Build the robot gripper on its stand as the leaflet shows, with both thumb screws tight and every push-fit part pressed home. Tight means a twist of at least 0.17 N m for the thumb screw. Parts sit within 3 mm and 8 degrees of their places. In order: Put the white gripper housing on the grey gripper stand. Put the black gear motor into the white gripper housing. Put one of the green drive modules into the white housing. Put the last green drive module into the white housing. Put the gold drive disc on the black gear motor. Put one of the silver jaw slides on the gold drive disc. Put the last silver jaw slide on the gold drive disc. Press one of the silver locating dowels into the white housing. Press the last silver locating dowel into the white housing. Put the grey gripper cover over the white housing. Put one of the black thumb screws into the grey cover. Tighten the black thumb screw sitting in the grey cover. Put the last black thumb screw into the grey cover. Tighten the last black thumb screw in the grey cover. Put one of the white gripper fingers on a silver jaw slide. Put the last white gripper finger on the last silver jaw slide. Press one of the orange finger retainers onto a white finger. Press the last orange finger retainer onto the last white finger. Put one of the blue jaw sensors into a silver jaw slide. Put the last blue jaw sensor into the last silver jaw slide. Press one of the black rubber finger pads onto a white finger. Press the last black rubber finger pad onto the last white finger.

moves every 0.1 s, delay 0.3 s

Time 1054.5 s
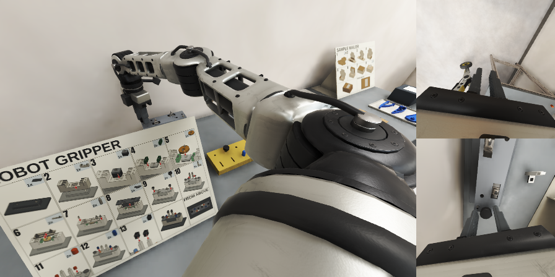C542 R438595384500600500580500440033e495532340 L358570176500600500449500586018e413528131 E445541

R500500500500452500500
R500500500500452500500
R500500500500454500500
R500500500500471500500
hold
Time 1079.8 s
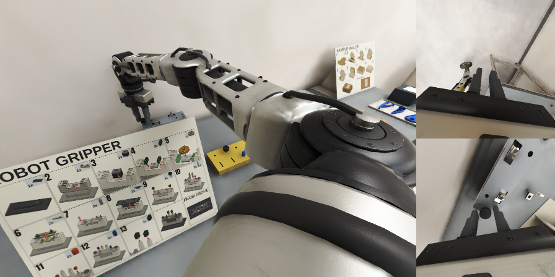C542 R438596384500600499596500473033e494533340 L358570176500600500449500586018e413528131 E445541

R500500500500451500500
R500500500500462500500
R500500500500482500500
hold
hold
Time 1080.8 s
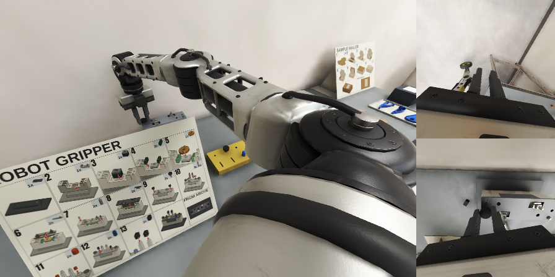C542 R438596384500600500576500565023e494534340 L358570176500600500449500586018e413528131 E445541

hold
R500500500500521500500
R500500500500541500500
R500500500500548500500
R500500500500548500500
R500500500500549500500
R500500500500549500500e499495501
R500500500500549500500
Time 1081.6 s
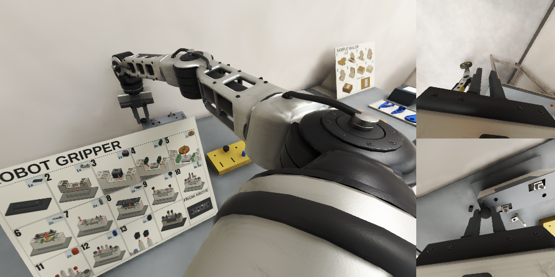C542 R438596383500600500599500514023e494534340 L358570176500600500449500586018e413528131 E445541

R500500500500549500500
R500500500500548500500
R501500500500548500500
R501500500500549500500
R501500500500546500500
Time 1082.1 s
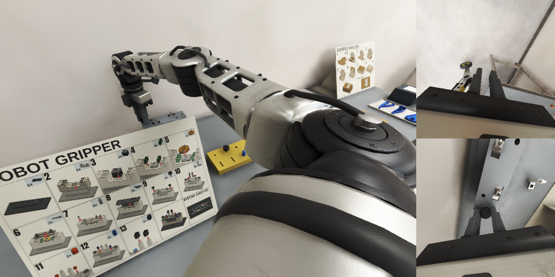C542 R438595383500600500571500430023e494532340 L358570176500600500449500586018e413528131 E445541

R500500500500528500500
R500500500500510500500
hold
hold
R501500500500500500510
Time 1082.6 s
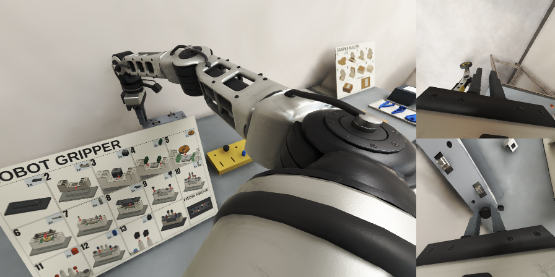C542 R438595383500600500510500400023e495531340 L358570176500600500449500586018e413528131 E445541

hold
hold
hold
R499500500500496500500
R499500500500479500500
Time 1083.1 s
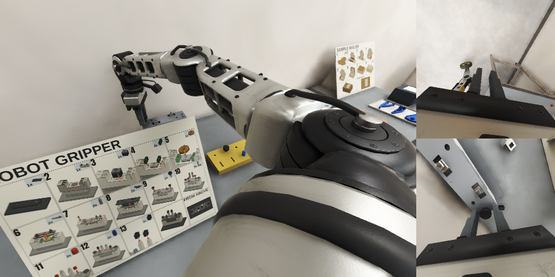C542 R438596383500600500508500400033e495531340 L358570176500600500449500586018e413528131 E445541

R500500500500462500500
R500500500500453500500
R500500500500451500500
R500500500500451500500
R501500500500452500500
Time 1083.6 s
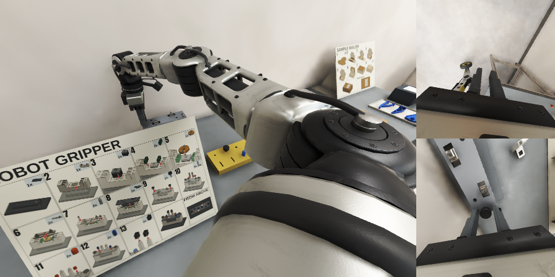C542 R438595384500600500537500407033e495532340 L358570176500600500449500586018e413528131 E445541

R501500500500452500500
R500500500500451500500
R500500500500451500500
R500500500500452500500
R500500500501452500500
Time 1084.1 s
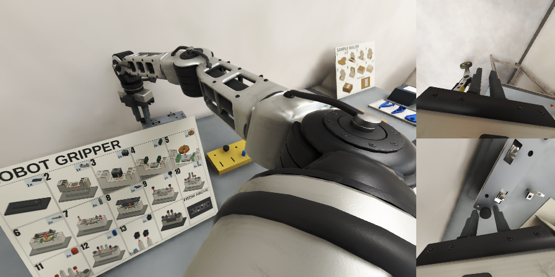C542 R438595384500600500596500473033e495532340 L358570176500600500449500586018e413528131 E445541

R500500500501455500500
R500500500500471500500
R500500500
hold
R500500500500500500467
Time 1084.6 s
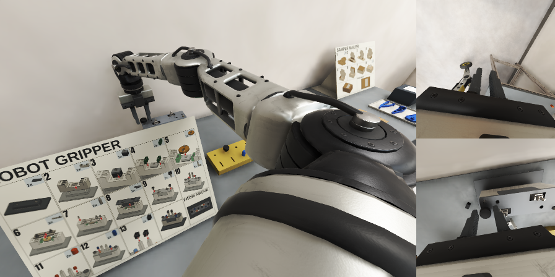C542 R438595384500600500582500558033e495533340 L358570176500600500449500586018e413528131 E445541

hold
hold
hold
hold
hold
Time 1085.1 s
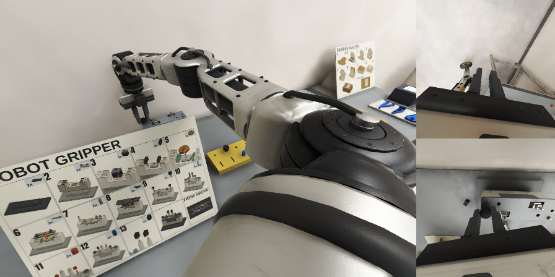C542 R438595383500600500575500566023e495533340 L358570176500600500449500586018e413528131 E445541

R500500501500521500500
R500500501500541500500
R500500500500548500500
R500500500500549500500
R500500500500549500500
R500500500500548500500
R500500500500548500500
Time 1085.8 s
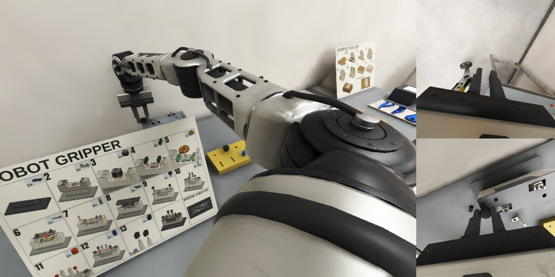C542 R438595384500600500597500523023e495533340 L358570176500600500449500586018e413528131 E445541

R501500500500549500500e498496499 Le500500501
R501500500500549500500
R501500500500549500500
R500500500500549500500
R500500500499545500500
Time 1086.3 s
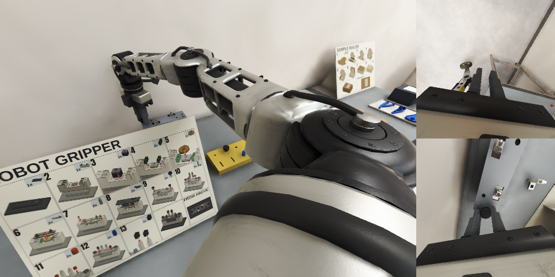C542 R438595384500600500577500437023e495532340 L358570176500600500449500586018e413528131 E445541

R501500500499528500500
R501500500500510500500
hold
hold
R500500500500500500510
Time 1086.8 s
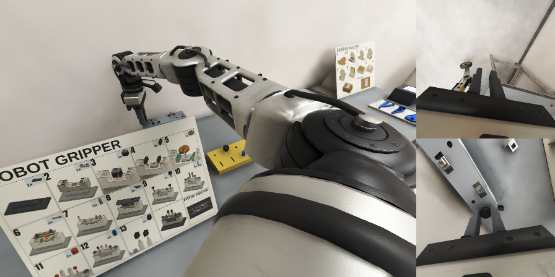C542 R438595384500600500510500400023e495532340 L358570176500600500449500586018e413528131 E445541

hold
R500500500
hold
R500500500500497500500
R500500500500480500500
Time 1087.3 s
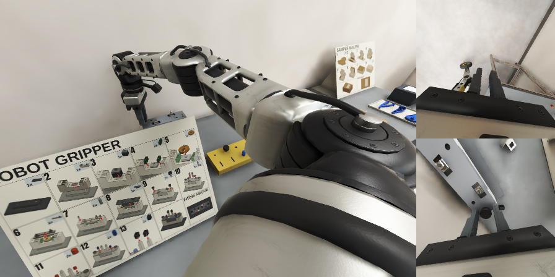C542 R438595384500600500508500400033e495532340 L358570176500600500449500586018e413528131 E445541

R500500500500461500500
R500500500500453500500
R500500500500452500500
R500500500500451500500
R500500500500451500500
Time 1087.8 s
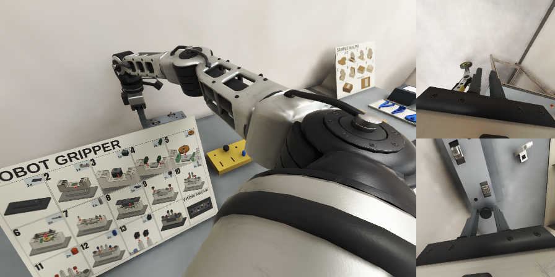C542 R438595384500600500545500411033e495532340 L358570176500600500449500586018e413528131 E445541

R500500500500451500500
R500500500500451500500
R500500500500452500500
R500500500501452500500
R500500500500451500500
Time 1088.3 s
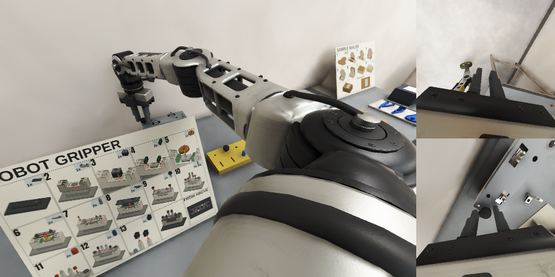C542 R438595384500600499598500482033e495532340 L358570176500600500449500586018e413528131 E445541

R500499500500454500500
R500500500500472500500
R500500501500490500500
R500500500
R500500499500500500467
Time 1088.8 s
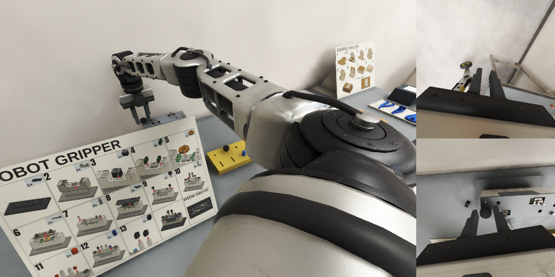C542 R438595384500600500577500564033e495533340 L358570176500600500449500586018e413528131 E445541

hold
hold
hold
hold
hold
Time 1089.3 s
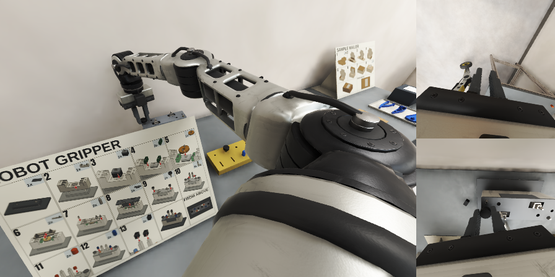C542 R438595383500600500576500566023e495533340 L358570176500600500449500586018e413528131 E445541

R500500501500521500500
R500500501500541500500
R500500500500548500500
R500500500500549500500
R500500500500549500500
R500500500500548500500
R500500500500548500500e499496499 Le501500500
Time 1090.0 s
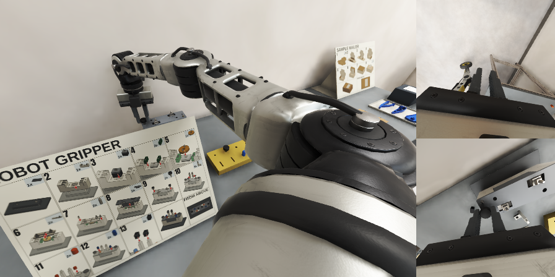C542 R438595384500600500599500514023e495533340 L358570176500600500449500586018e413528131 E445541

R501500500500549500500
R501501500500549500500
R500501500500549500500
R500501500500549500500
R500501500500545500500
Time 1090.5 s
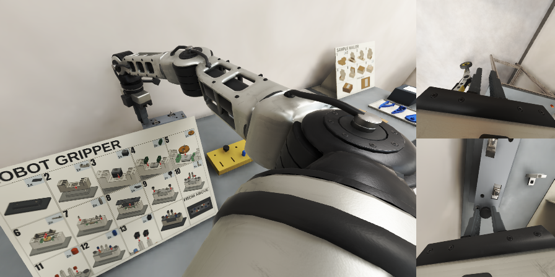C542 R438595384500600500571500430023e495532340 L358570176500600500449500586018e413528131 E445541

R500501500500528500500
R500501500500511500500
hold
hold
R500501500500500500510
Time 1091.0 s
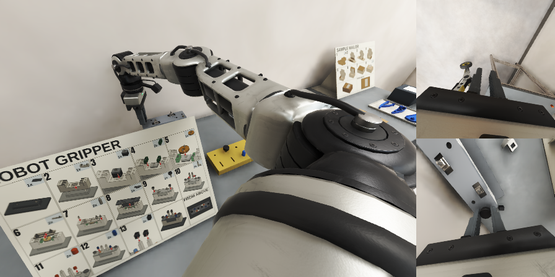C542 R438596384500600500509500400023e495532340 L358570176500600500449500586018e413528131 E445541

hold
hold
hold
R500499500500497500500
R500499500500480500500
R500499500500462500500
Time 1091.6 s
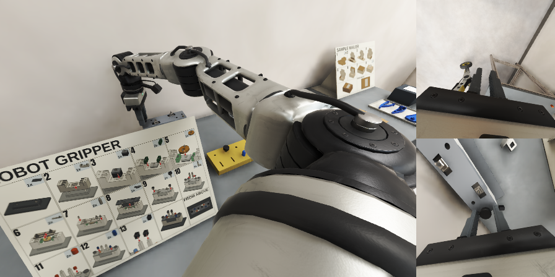C542 R438596383500600500509500400033e495532340 L358570176500600500449500586018e413528131 E445541

R500500500500453500500
R500500500500451500500
R500500500500451500500
R500500500500452499500
R500500500500452499500
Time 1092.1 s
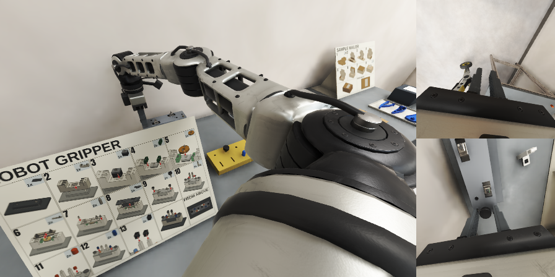C542 R438595384500600500553500415033e495532340 L358570176500600500449500586018e413528131 E445541

R500500500500451500500
R500500500500451500500
R500500500500452500500
R500500500500452500500
R500500500500455500500
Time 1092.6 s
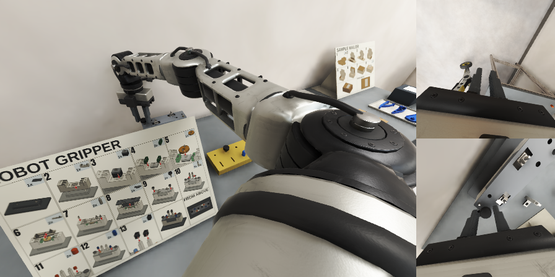C542 R438595384500600500600500491033e495533340 L358570176500600500449500586018e413528131 E445541

R500500500500471500500
hold
hold
R500500500500500500467
hold
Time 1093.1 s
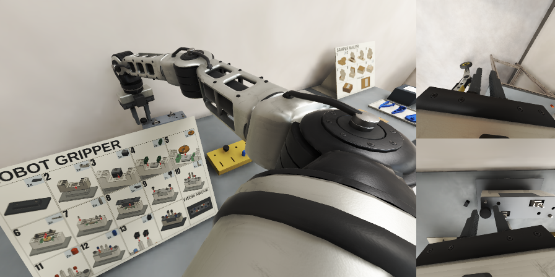C542 R438595384500600500577500564033e495533340 L358570176500600500449500586018e413528131 E445541

hold
hold
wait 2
R500500500500515500500
R500501500500527500500
R500501500500520500500
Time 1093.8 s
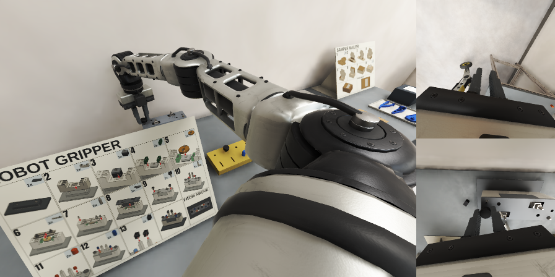C542 R438595384500600500576500565023e495533340 L358570176500600500449500586018e413528131 E445541

R500501500500508500500
hold
hold
R500501501500515500500
R500501501500527500500
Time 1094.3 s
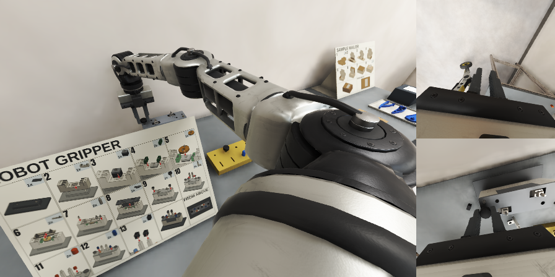C542 R438595384500600500590500544023e495533340 L358570176500600500449500586018e413528131 E445541

R500501500500521500500
hold
hold
hold
R501501500500515500500
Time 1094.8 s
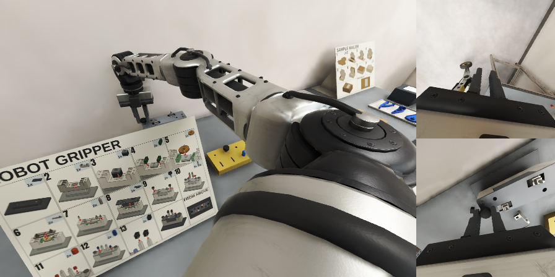C542 R438596384500600500598500520023e495533340 L358570176500600500449500586018e413528131 E445541

R501501500500527500500
R500500501500521500500
hold
hold
R501500500500514500500
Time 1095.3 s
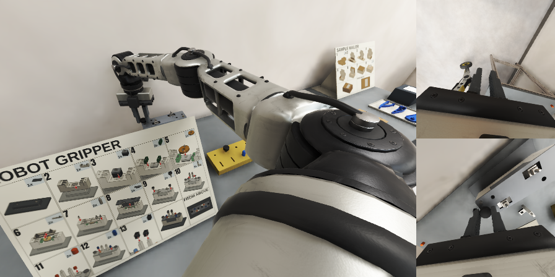C542 R438596383500600500600500500024e495533340 L358570176500600500449500586018e413528131 E445541

R501500500500527500500
R501500501500520500500
R501500501500508500500
hold
hold
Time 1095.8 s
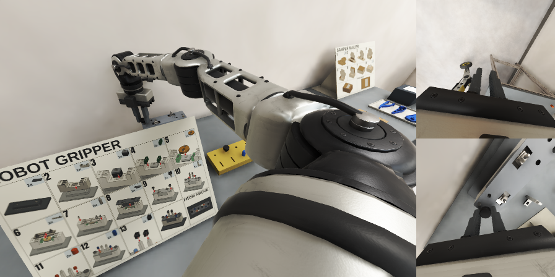C542 R438596383500600500597500474024e495533340 L358570176500600500449500586018e413528131 E445541

R501500501500501500510
hold
hold
hold
R499500499
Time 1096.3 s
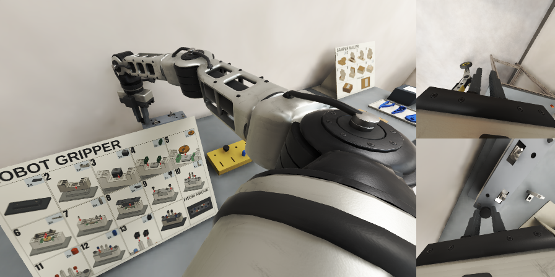C542 R438596384500600500595500468028e495533340 L358570176500600500449500586018e413528131 E445541

Re497496499
hold
hold
hold
R500500500500478500500
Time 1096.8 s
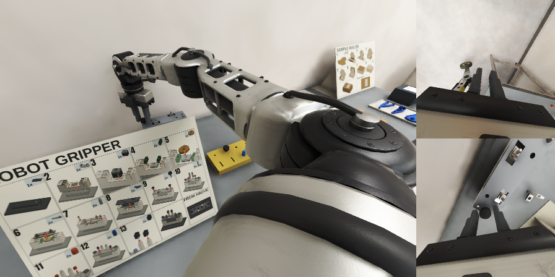C542 R438596384500600500594500467033e495533340 L358570176500600500449500586018e413528131 E445541

R500500500500456500500
R500500500500447500500
R500500500500450500500
R500500500500469500500
R500500500500489500500
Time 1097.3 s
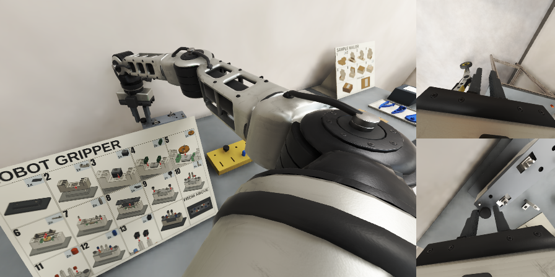C542 R438596384500600500600500499033e495533340 L358570176500600500449500586018e413528131 E445541

hold
hold
R500500500500501500467
hold
hold
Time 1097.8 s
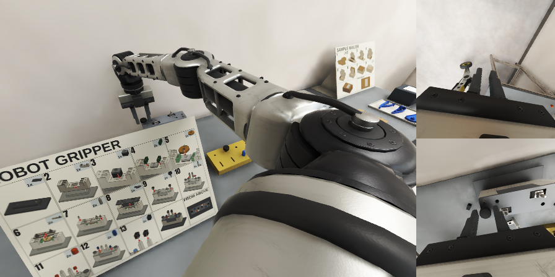C542 R438596384500600500589501546033e495533340 L358570176500600500449500586018e413528131 E445541

hold
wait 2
R500500500500522500500
R500500500500544500500
R500500500500553500500e498496499 Le500501500
R500500500500489500500
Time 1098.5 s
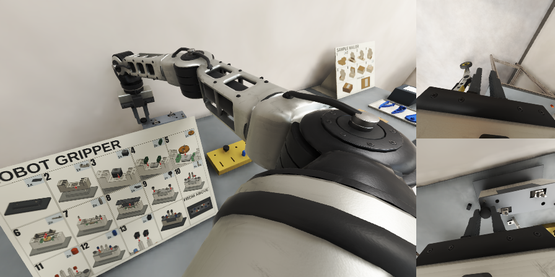C542 R438596384500600500591500542023e495533340 L358570176500600500449500586018e413528131 E445541

hold
hold
hold
hold
R500500500500500500511
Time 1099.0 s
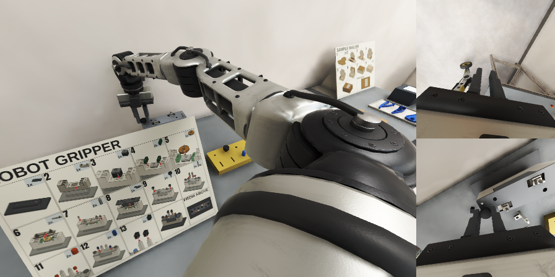C542 R438596384500600500597500524023e495532340 L358570176500600500449500586018e413529131 E445541

hold
hold
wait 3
R500492500
R502483499
R512480497e522491512
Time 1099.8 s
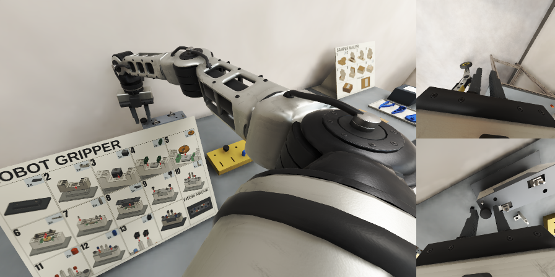C542 R438596384500600500597500525034e495532340 L358570176500600500449500586018e413529131 E445541

R524484495
R539494493500501500500
R550504490500501500504
R557510487499501500500
R561512486499501499500
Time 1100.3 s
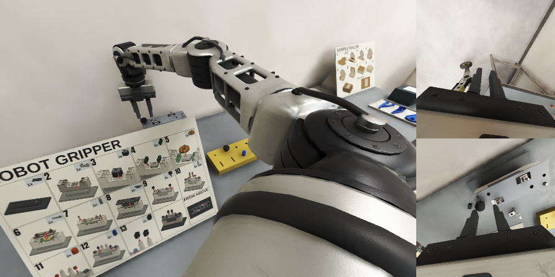C542 R443588382500600500597500525034e504528344 L358570176500600500449500586018e413529131 E445541

R563513486499502499500
R563513486
R563513486
R563513486499501499500
R563513486
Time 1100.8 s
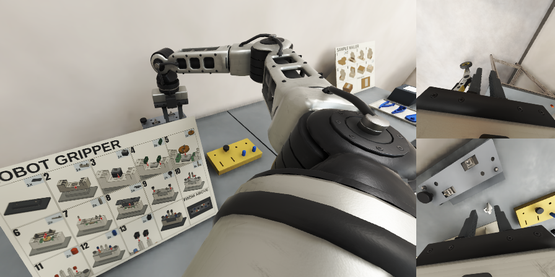C542 R473592375500600500597500522038e540529348 L358570176500600500449500586018e413529131 E445541

R562514486500501500500
R552519489500501500500
R540524491499501499500
R525524494499501499500
R512520498
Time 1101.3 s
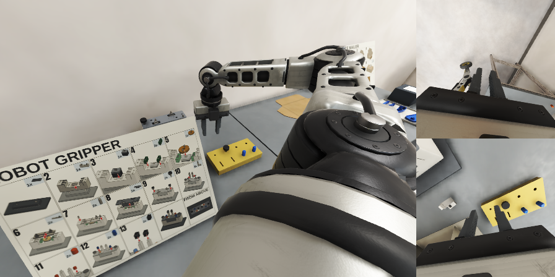C542 R507599367500600500598500521038e571532336 L358570176500600500449500586018e413529131 E445541

R504512500
hold
hold
R500500500
hold
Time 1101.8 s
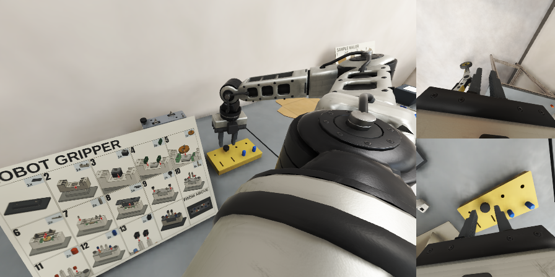C542 R519610365500600500598500520038e579533331 L358570176500600500449500586018e413529131 E445541

R499506500
R499513500
R500514500
R501511500
R500506500
hold
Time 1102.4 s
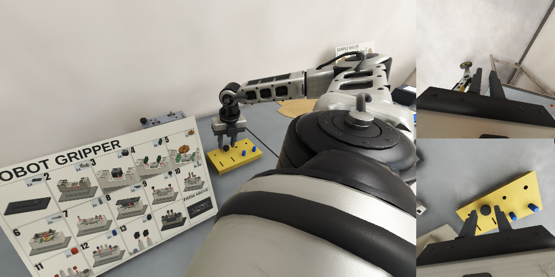C542 R519614365500600500598500520038e578533332 L358570176500600500449500586018e413529131 E445541

hold
R500500500500500500462
hold
hold
hold
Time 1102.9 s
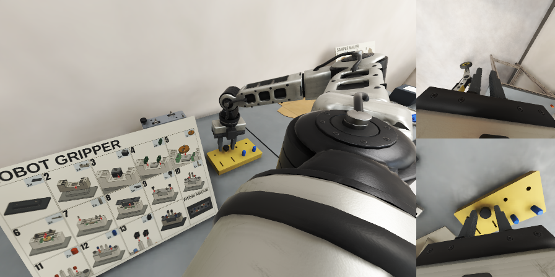C542 R519616365500600500598500520038e577533332 L358570176500600500449500586018e413529131 E445541

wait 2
R500491500
R499482501
R492474506500502500500
R482470513500504500500
R468471524500506500500
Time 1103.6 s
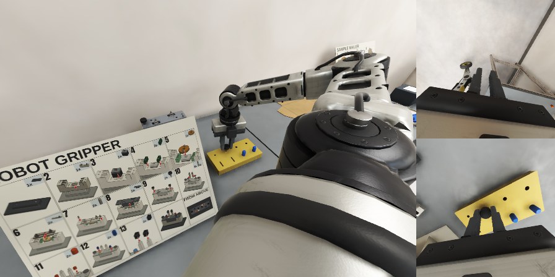C542 R519612365500600500598500520023e578532331 L358570176500600500449500586018e413529131 E445541

R457475533500507500500
R451478537500508500500e449494528 Le500501500
R450480538500508500500e444490523
R451479538501507500500
R453481536501507500500
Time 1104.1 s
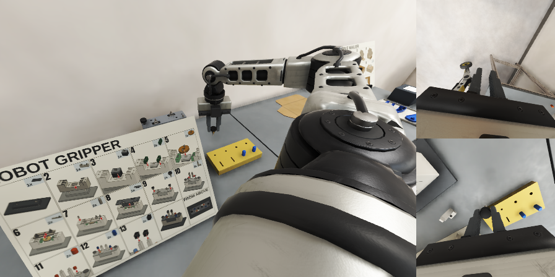C542 R504599377500600499600500510023e568532339 L358570176500600500449500586018e413529131 E445541

R457484533501507500500
R464489528501506500500
R475498519501504500500
R486506511501503500500
R495507506
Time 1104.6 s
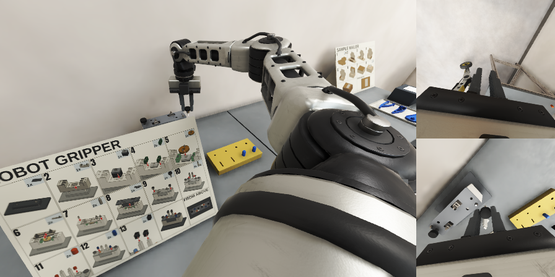C542 R479589396500600499600500496023e536528348 L358570176500600500449500586018e413529131 E445541

R499503502
hold
hold
R500500501
R500502502500499500500
R499504502500498500500
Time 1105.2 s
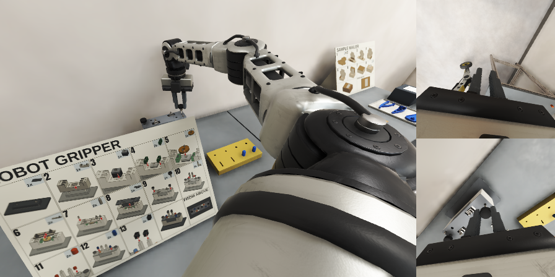C542 R473590400500600500600500492023e523529348 L358570176500600500449500586018e412529131 E445541

R499505501
R500505501
R501505500
R500506500
R500506500
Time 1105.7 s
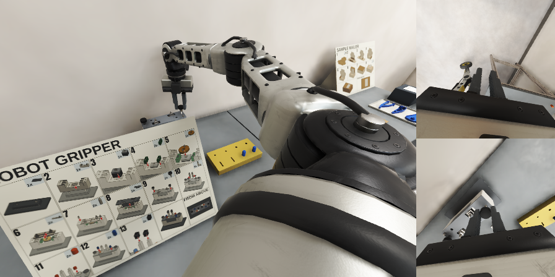C542 R473592401500600500600500494023e522530348 L358570176500600500449500586018e412529131 E445541

R500506500
R500504500
hold
hold
R500502501500519500500
